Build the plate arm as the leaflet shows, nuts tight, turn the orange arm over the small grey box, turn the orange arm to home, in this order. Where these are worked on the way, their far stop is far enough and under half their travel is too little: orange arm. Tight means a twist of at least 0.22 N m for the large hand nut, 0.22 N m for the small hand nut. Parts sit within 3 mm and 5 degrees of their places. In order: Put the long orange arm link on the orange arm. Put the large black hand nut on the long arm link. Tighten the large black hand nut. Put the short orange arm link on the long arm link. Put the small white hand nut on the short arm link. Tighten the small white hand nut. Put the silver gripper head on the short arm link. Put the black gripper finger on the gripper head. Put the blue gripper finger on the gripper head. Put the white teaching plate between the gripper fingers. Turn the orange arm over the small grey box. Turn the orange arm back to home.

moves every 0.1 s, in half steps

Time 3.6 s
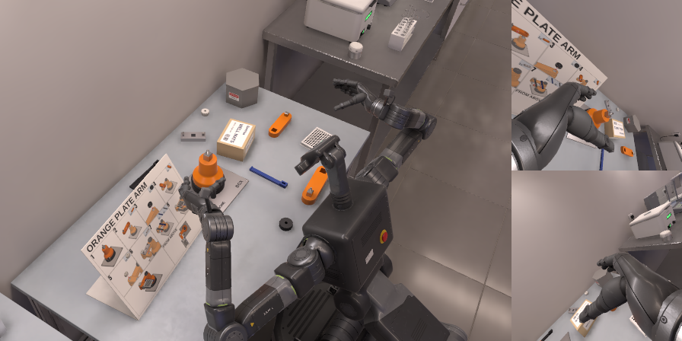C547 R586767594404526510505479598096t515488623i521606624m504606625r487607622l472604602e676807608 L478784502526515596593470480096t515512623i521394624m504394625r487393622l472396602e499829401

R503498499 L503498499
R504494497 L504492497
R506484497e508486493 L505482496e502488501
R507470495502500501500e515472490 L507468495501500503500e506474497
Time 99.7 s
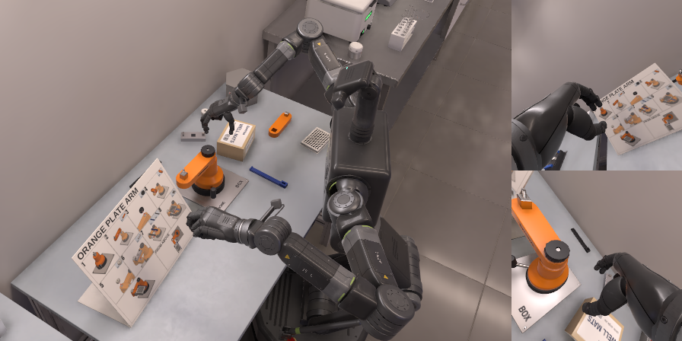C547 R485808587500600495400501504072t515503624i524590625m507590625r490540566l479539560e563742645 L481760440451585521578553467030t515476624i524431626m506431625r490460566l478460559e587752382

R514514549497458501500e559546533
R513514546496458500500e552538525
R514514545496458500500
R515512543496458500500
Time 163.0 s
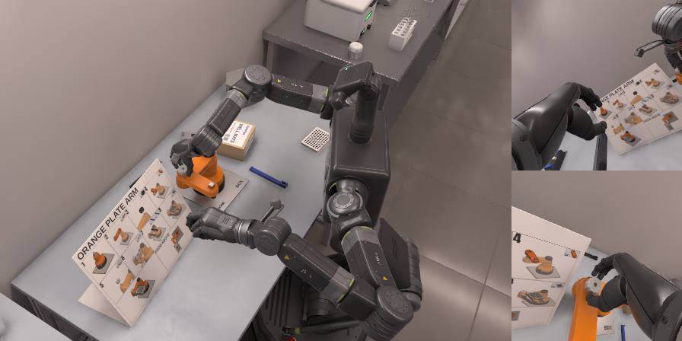C547 R459800530500600500433500574037t515521624i524573626m506572625r490543556l478542551e514749581 L480760439451585521578553467030t515476624i524431626m506431625r490460566l478460559e587752382

R503498504499378502500t500496500i500504499m500505500r500499504l500499504
R503500502499380502500m500501500r500497504l501497504e524510603
R502500501500382500500r500498504l501498505
R502498501498384499500
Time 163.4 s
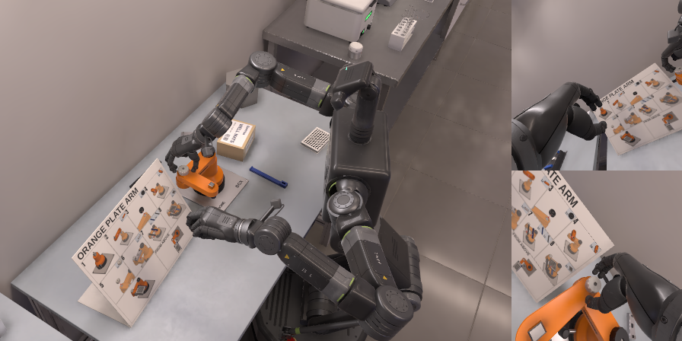C547 R459800530500600501400500494045t515517624i524577625m506577625r490539563l479539558e519750601 L481760440451585521578553467030t515476624i524431626m506431625r490460566l478460559e587752382

R501498503498388499500e524528567
R500498504497394501500r500501502l500500501
R498498503497402501500
R499500502498406499500
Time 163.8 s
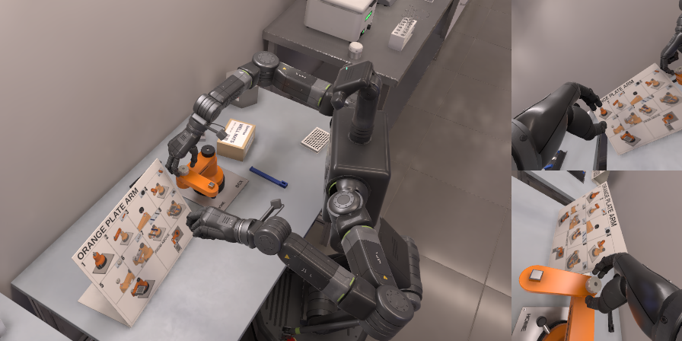C547 R459800530500600500427500432045t515516624i524577625m506577625r490540566l478539559e522756611 L481760439451585521578553467030t515476624i524431626m506431625r490460566l478460559e587752382

R499500502498406499500
R500498500497402501500
R499500502499394502500
R499498502499388502500
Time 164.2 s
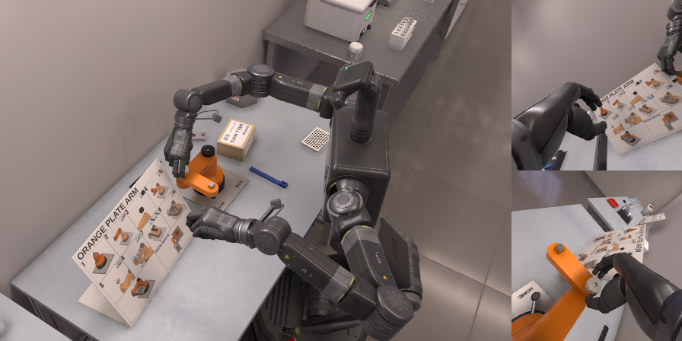C547 R459800530500600500476500403045t515516624i524577625m506577625r490540566l478539559e519764605 L480760439451585521578553467030t515476624i524431626m506431625r490460566l478460559e587752382

R502500501500390500500
R502498501500398500500
R502498501502432501500
hold
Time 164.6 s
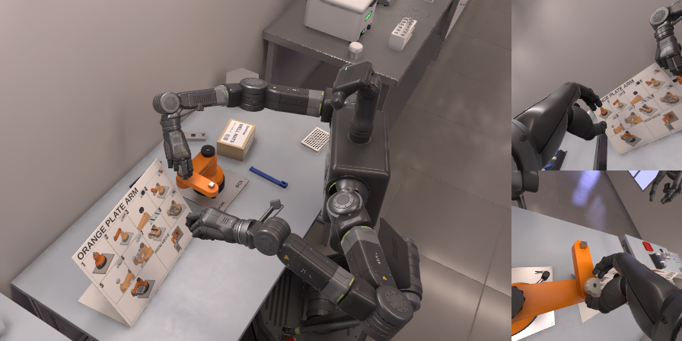C547 R459800530500600499539499408045t515516624i524577625m506577625r490540566l478539559e513764585 L480761439451585521578553467030t515476624i524431626m506431625r490460566l478460559e587752382

R503498506502494501500
hold
R503498504
hold
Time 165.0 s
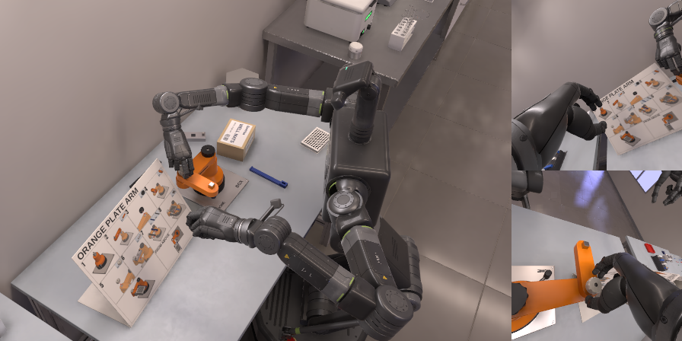C547 R459800531500600499541499409045t515516624i524577625m506577625r490540566l478539559e513764585 L480760440451585521578553466030t515476624i524431626m506431625r490460566l478460559e587752382

R501500498
R501500498
hold
R502500501
hold
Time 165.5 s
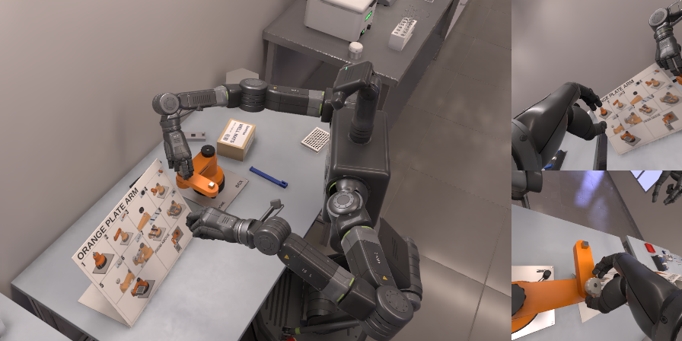C547 R459801530500600500541500409045t515516624i524577625m506577625r490540566l478539559e513764584 L480760439451585521578553467030t515476624i524431626m506431625r490460566l478460559e587752382

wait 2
R502498501500502500500t500505500i500496500m500495500
R502498501500504500500
R501498503500506500500t500505500i500496500m500495500
R503498504500508500500t500504500i500496500m500495500
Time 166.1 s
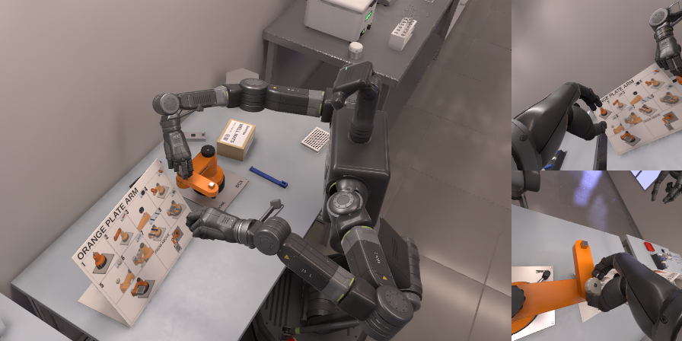C547 R459801530500600500539500408036t515521624i524573625m506572625r490540566l478539559e513764585 L480760439451585521578553467030t515476624i524431626m506431625r490460566l478460559e587752382

R503498504500508500500t500504500m500495500
R502498501500508500500t500504500i500496500m500495500
R502498501500508500500t500499500i500497501m500499500
R502498501500518500500i500496501
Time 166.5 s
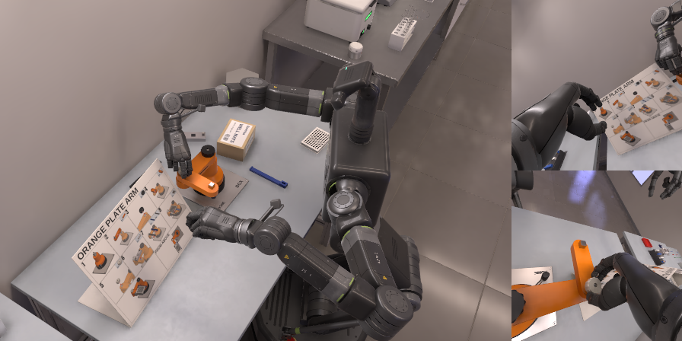C547 R459801530500600500534500406031t515523625i524568625m506568626r490540566l478539559e514765587 L480760439451585521578553467030t515476624i524431626m506431625r490460566l478460559e587752382

R501498503499552502500i500495500m500501500e515506568
R501498503499588502500t500505499i499497499m500498499
R503498506498608499500t501516497i499494498m500493498r500500498l501500499
R503496504497608501500t503525493i498489497m499489496r500500497l501500497e532480582
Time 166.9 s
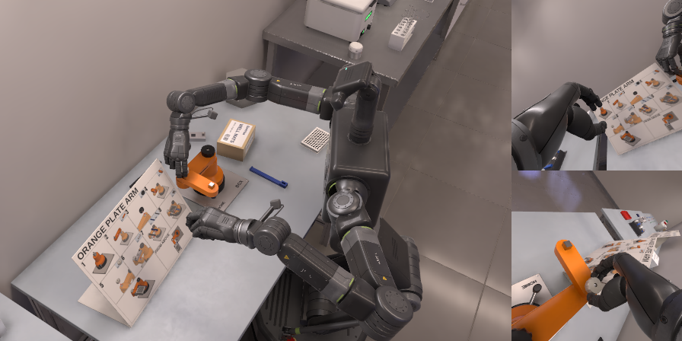C547 R459801530500600501486501401028t514524624i524566625m506568625r490540565l479539559e518766602 L480760440451585521578553467030t515476624i524431626m506431625r490460566l478460559e587752382

R502496501497604501500t504527492i498487496m499486495r500500497
R502496501499600502500i498486496r500500497l501500497
R502496501498598499500t504526492i498486496m500485495r500500497
R502496501498600499500r500500497l501501498
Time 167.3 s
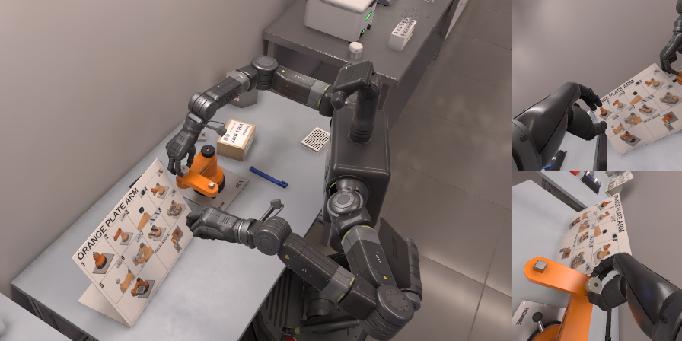C547 R459801530500600500428500431026t514525624i524566625m506567625r490540561l479539555e522758611 L480760439451585521578553467030t515476624i524431626m506431625r490460566l478460559e587752382

R502496501500606500500r500500497l500500498
R503498502500612500500
R502498501500618500500m499485494r500501498l500500498
R502498501500622500500
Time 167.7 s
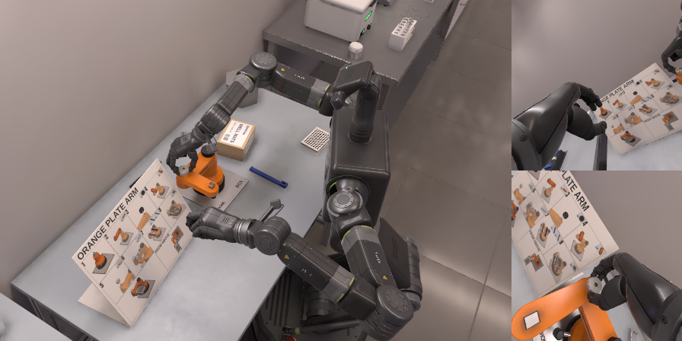C547 R459801530500600499401500486026t514525624i524566626m507567626r490540559l479539553e519752603 L480760439451585521578553467030t515476624i524431626m506431625r490460566l478460559e587752382

R502496501501622498500
R502496501501624498500r500501499l500501499e474492387
R502496501501624498500
R503496502503624499500e487498376
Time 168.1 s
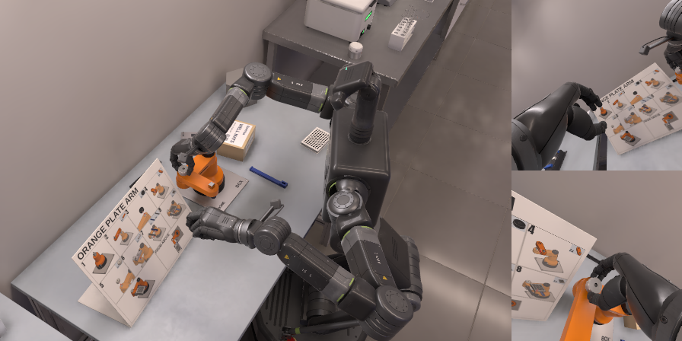C547 R459801530499600499428501569026t514525624i524565626m506567625r490541557l479540552e514751584 L480761439451585521578553467030t515476624i524431626m506431625r490460566l478460559e587752382

R504496500501616498500t505527491r499501499l500501499
R504496500501576498500
R504496500501536498500
hold
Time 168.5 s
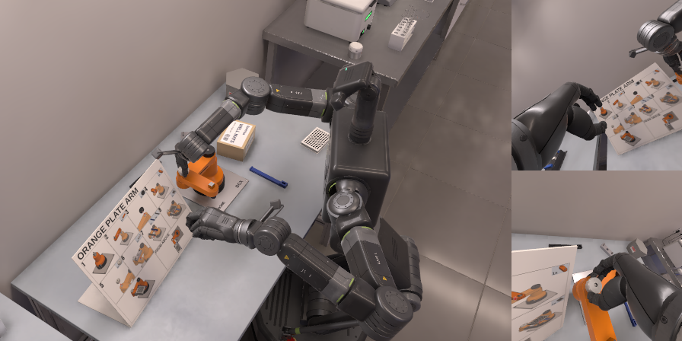C547 R459801530499600500474500597026t514525624i524565626m506567625r490542556l478541551e513753569 L480760439451585521578553467030t515476624i524431626m506431625r490460566l478460559e587752382

hold
hold
hold
R503496499498498499500t503520495i498489497m500489496r500501500
R502496501498494499500t501507499i499496499m500496499
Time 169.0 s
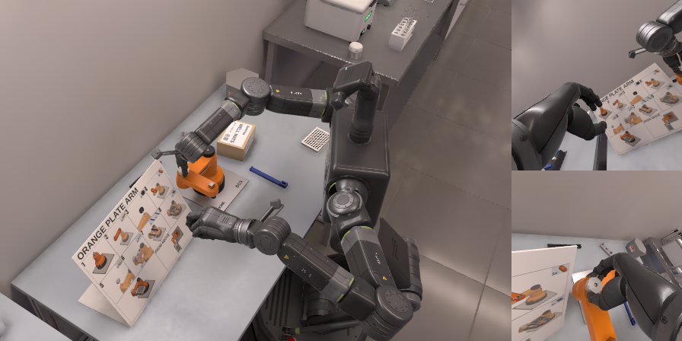C547 R459801530500600500475500597026t515525624i524566626m506567626r490542556l478541551e513753568 L480760439451585521578553467030t515476624i524431626m506431625r490460566l478460559e587752382

R502496501500484500500t500499500i500501500m500501500r500499500
R503496499500466500500t500499500i500501500r500499500
R502498501500434500500t500499500i500501500m500502500e503482559
R501498503500404500500t500498500i500501500m500502500
